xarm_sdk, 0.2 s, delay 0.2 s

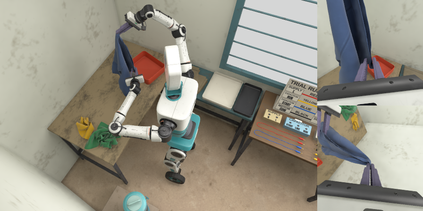R 526 -234 1512, 76 30 -57, 46 37 81, 4. L 450 -210 1183, 43 -85 -32, -86 -49 13, 19. Base. Camera -177 820 2596, 21 -48 -85, -94 -33 -4
right.set_servo_cartesian([526.3, -234.2, 1511.9, 125.4, 8.1, 117.1])
right.set_gripper_position(27)
left.set_servo_cartesian([449.6, -210.1, 1183.0, 157.7, -69.7, -39.6])
left.set_gripper_position(128)
base.move(0.0, 0.0, 0.0)

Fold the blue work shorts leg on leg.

right.set_servo_cartesian([525.9, -234.1, 1512.7, 125.2, 8.1, 117.2])
right.set_gripper_position(0)
left.set_servo_cartesian([450.2, -210.1, 1183.0, 157.7, -69.7, -39.6])
left.set_gripper_position(48)
